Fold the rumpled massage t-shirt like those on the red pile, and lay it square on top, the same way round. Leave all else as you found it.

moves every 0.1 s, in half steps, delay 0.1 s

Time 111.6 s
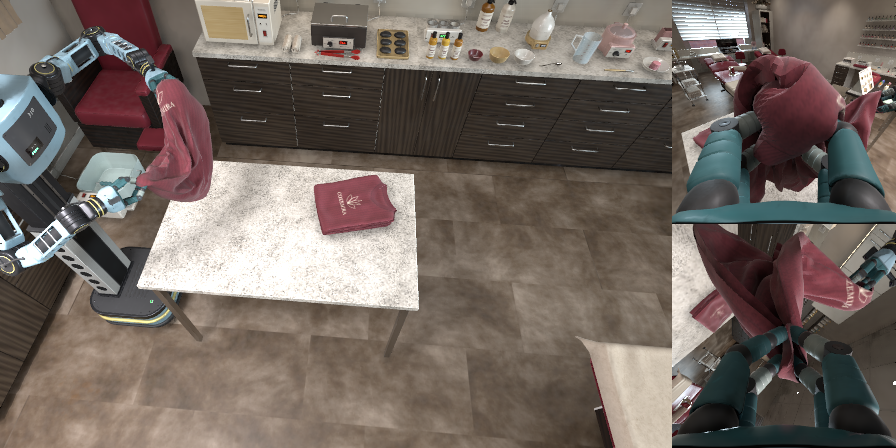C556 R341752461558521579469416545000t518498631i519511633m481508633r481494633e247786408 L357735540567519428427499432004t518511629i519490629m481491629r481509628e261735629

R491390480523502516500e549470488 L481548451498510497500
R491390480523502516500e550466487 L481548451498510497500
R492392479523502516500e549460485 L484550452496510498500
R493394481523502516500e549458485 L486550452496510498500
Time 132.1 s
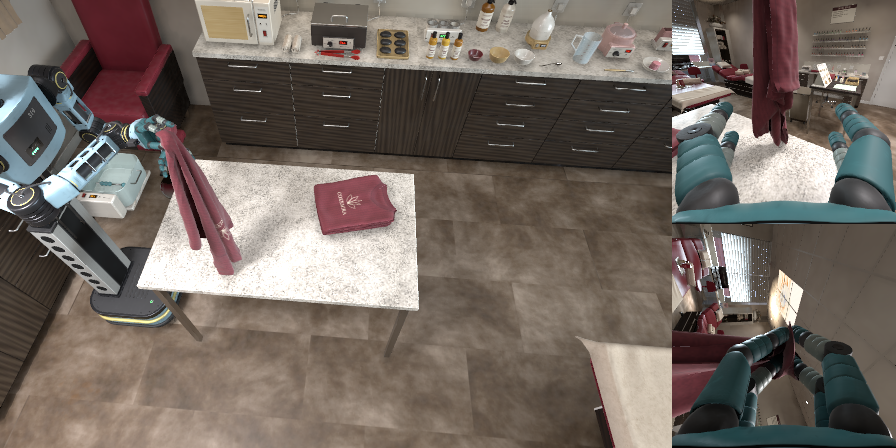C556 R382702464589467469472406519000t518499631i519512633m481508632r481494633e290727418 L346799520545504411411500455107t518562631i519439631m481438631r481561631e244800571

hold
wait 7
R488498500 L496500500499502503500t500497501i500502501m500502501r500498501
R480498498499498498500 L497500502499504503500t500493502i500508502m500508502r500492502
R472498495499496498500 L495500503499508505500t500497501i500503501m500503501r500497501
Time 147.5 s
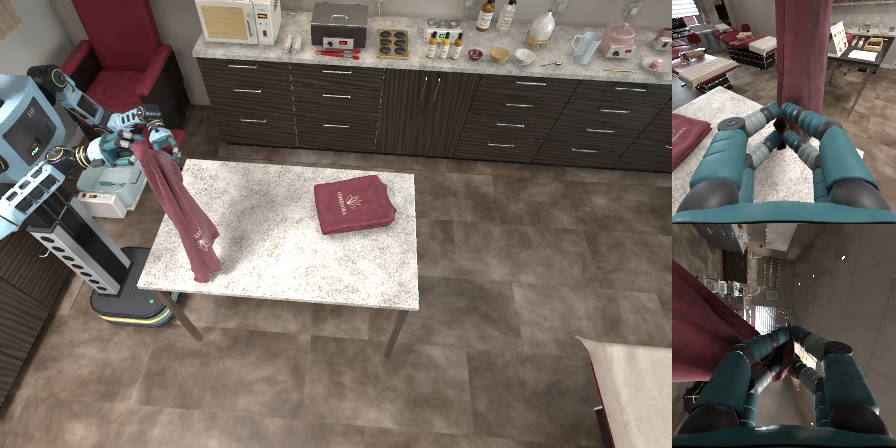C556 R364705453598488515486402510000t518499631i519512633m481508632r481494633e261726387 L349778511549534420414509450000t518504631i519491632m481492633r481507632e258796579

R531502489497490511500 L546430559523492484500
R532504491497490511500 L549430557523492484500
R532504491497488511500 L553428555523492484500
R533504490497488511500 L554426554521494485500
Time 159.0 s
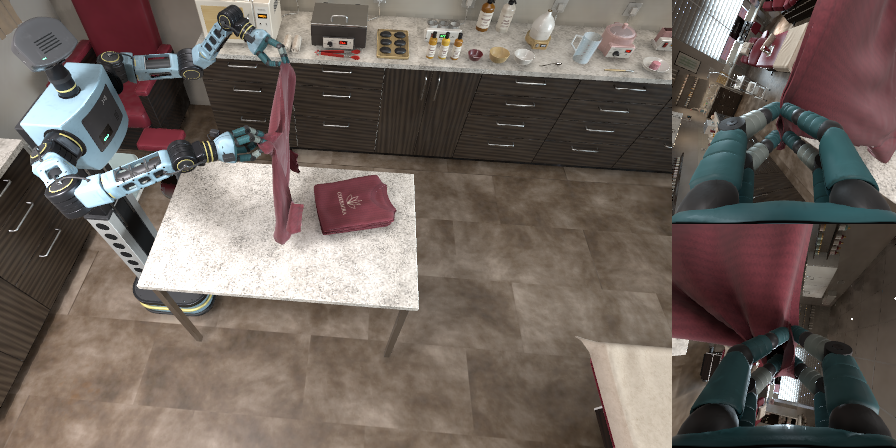C556 R447710462588518543512402516000t518499631i519512633m481508632r481493633e325712414 L455710559578546459439570463000t518503631i519492632m481491633r481506632e359738598

hold
hold
hold
R504510500499504498500 L504510500501498495500
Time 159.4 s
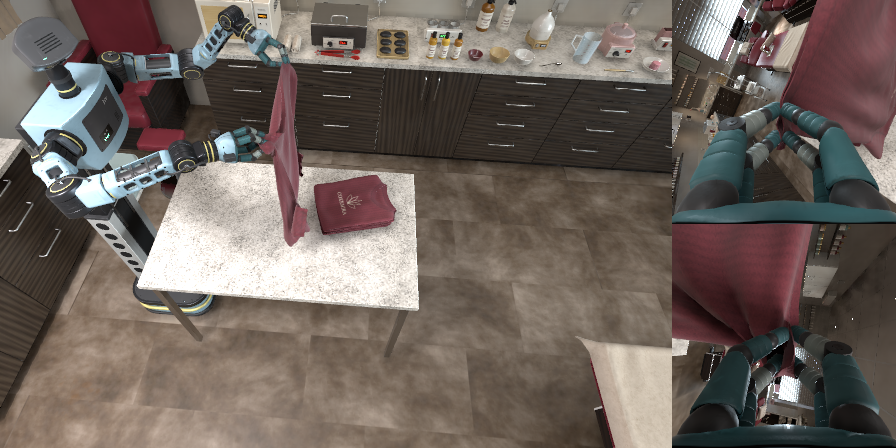C556 R448710463588519543513402516000t518499631i519512633m481508632r481493633e326712414 L456710559578546459439570463000t518503631i519492632m481491633r481506632e359738598

R518524499501508497500 L517522497504496491500
R530536499501512497500 L528534493505496485500
R536540498502514499500 L533540493505496485500
R534540494502514499500 L533540493505496485500
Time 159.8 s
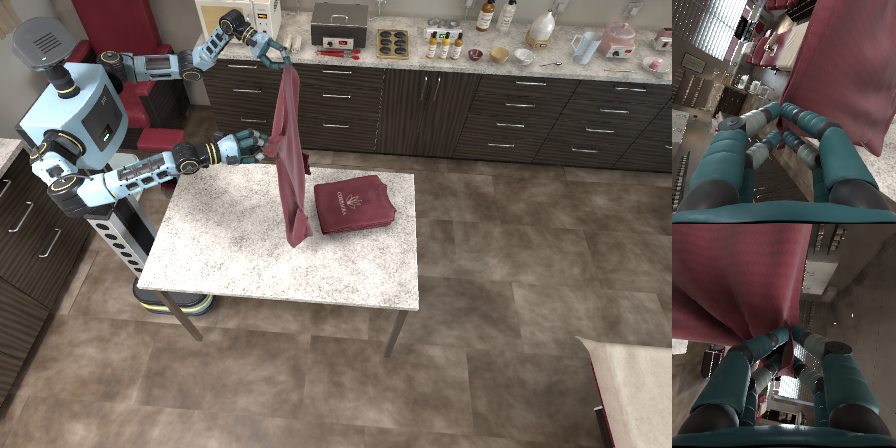C556 R450713462590518541512402515000t518499631i519512633m481508632r481494633e327712416 L458713558581544461443573463000t518503631i519492632m481491633r481506632e359740597

R531538494501514497500 L529540495505496485500
R528536493501514497500e525494532 L528536496504494484500e497518502
R525538495501512497500 L528538496504494484500e496516505
R520540495501512497500 L524538498504494484500e493516511
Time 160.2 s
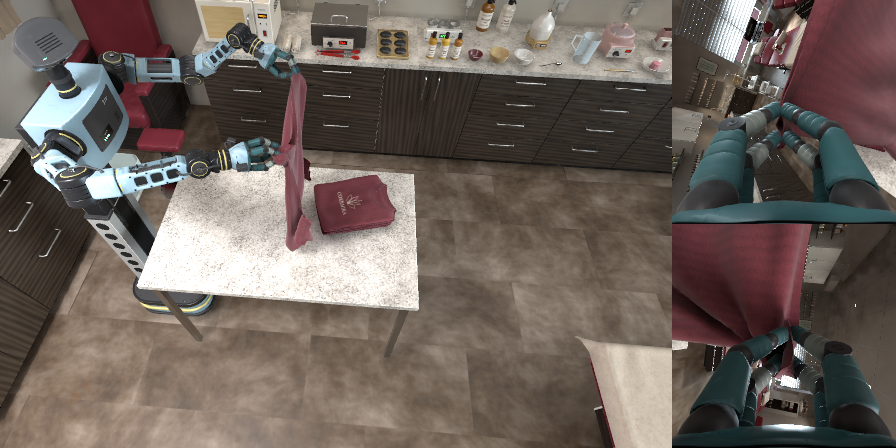C556 R458721461593516533512402514000t518499631i519512633m481508632r481494633e332710421 L465721557586537465451579464000t518503631i519492632m481491633r481506632e358745597

R516544495501512497500 L515540498505496485500e493516516
R500542493501510497500 L498540501
R482542497 L479538503503500494500
R461540500 L461540504
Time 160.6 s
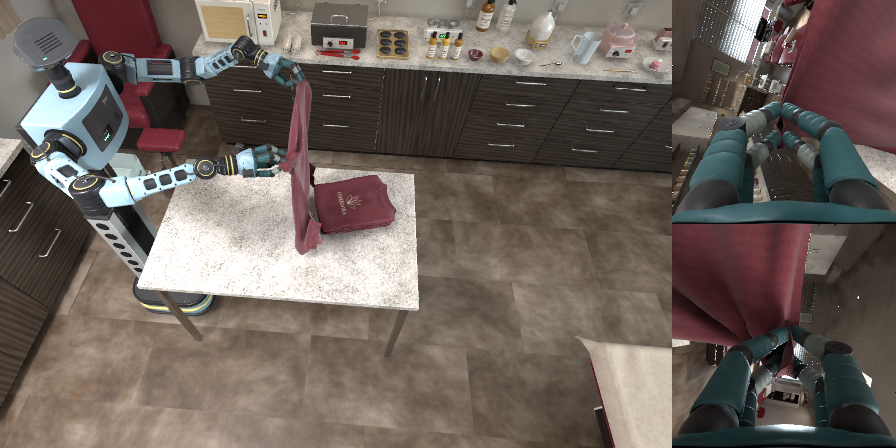C556 R461727460595516528513402512000t518499631i519512633m481508632r481494633e334720420 L468727556589532468457583465000t518503631i519492632m481491633r481506632e357748600

R448540502500502500500 L447540505
R445542504 L443542505
R445544504 L445544504
R445544504 L445548504
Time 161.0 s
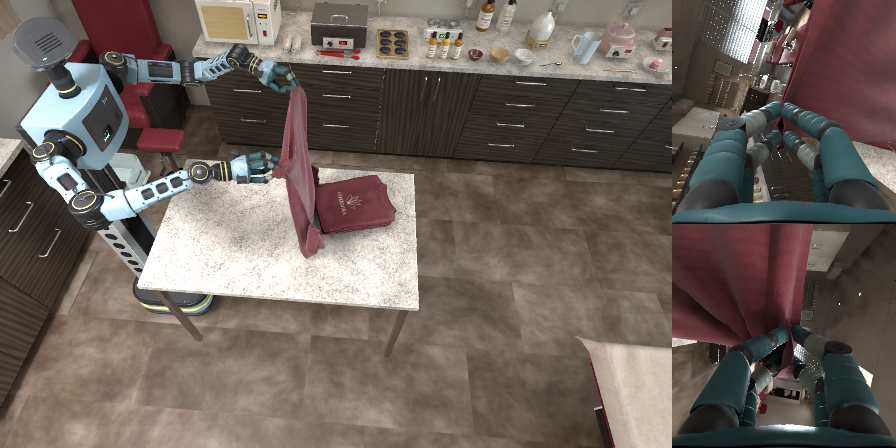C556 R453735460595516526513402512000t518499631i519512633m481508632r481494633e329731413 L460734557590531468459584466000t518503631i519492632m481491633r481506632e351757607

R442546504 L442552504
R437550507498498501500 L439554506501500502500
R433556509498494504500 L432556507502502503500e456542532
R432562510497492506500 L431560508504502507500
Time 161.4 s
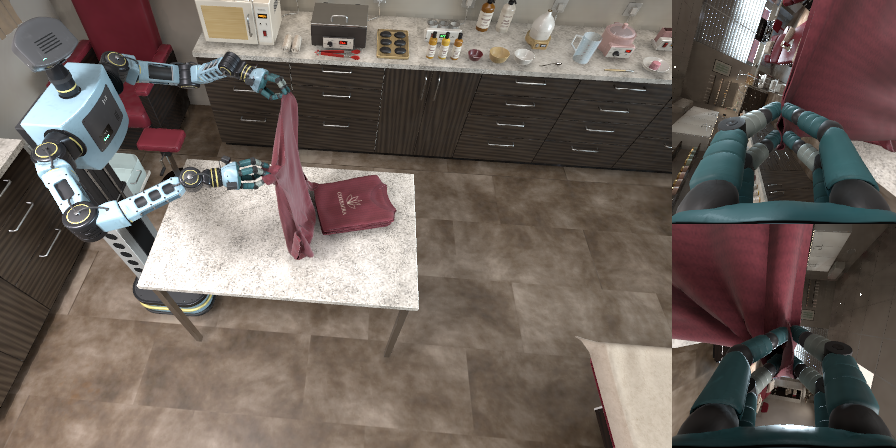C556 R444743461595516527513402512000t518499631i519512633m481508632r481494633e322738408 L451743557590531468459584466000t518503631i519492632m481491633r481506632e344765614

R433566509496492509500 L431564508502504508500
R433570509497492511500 L432566507505502509500
R432570507497492511500 L432568507504502507500
R431570505497492511500e461506481 L433568509505502509500
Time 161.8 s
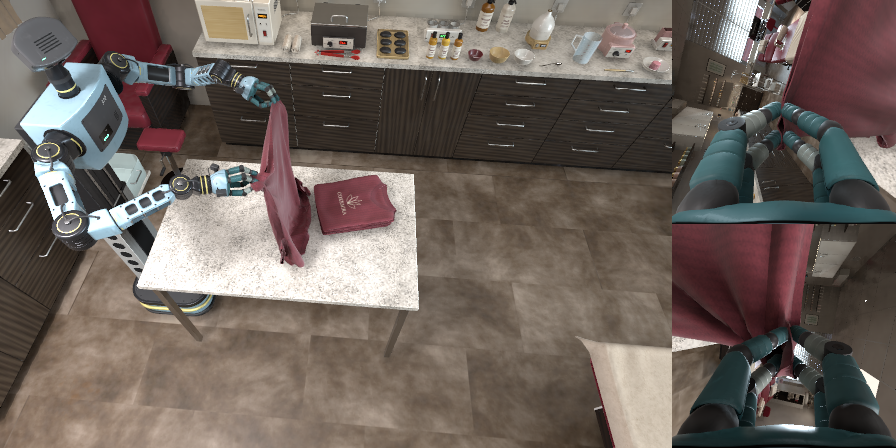C556 R434753462593520530516402514000t518499631i519512633m481508632r481494633e316740405 L441753558588534467455584468000t518503631i519492632m481491633r481506632e338769618

R429570504496492509500 L433568509504504507500
R430570506497494511500 L433568509505504509500
R430570506497492511500 L432568507504504507500e446518527
R432568507495492512500 L431568505505502509500e443522521
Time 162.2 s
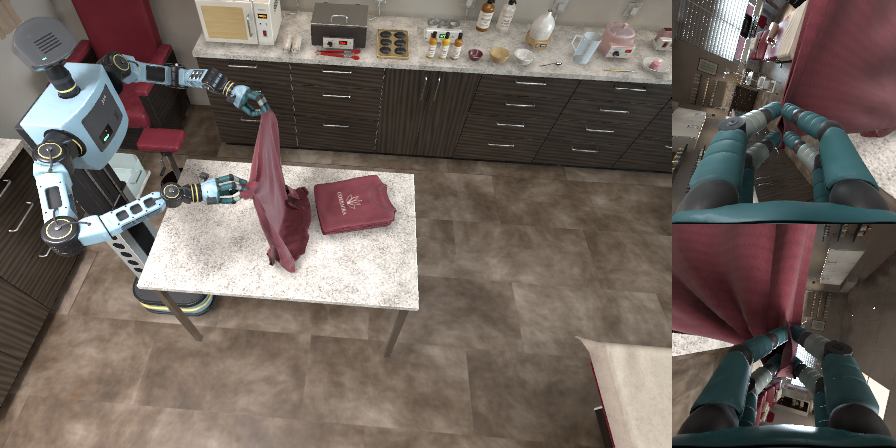C556 R421766463591526533522404517000t518499631i519512633m481508632r481494633e307742401 L429766559586539467451583471000t518503631i519492632m481491633r481506632e326773626

R431570505494492510500 L432568507504502507500e440524516
R432570507496492509500 L433568509505502509500e441516518
R432572507497494511500 L435568508505502509500
R432570507497494511500 L435568508505502509500
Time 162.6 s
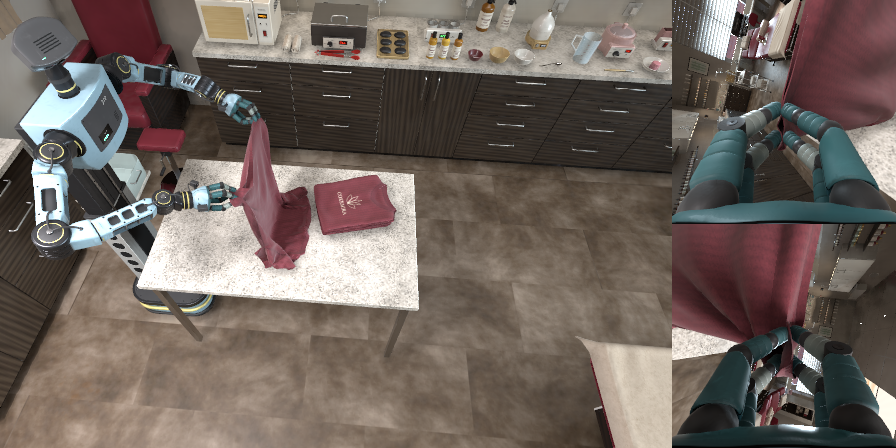C556 R412776463588531536526405520000t518499631i519512633m481508632r481493634e302743399 L419776560584543467448581474000t518503631i519492632m481491633r481506632e318776629

R432570507497494511500 L437568507504502507500
R434570506496492509500 L434568506504504507500
R435568508496492509500 L433568504504504507500
R434568506496492509500 L433568504504502507500
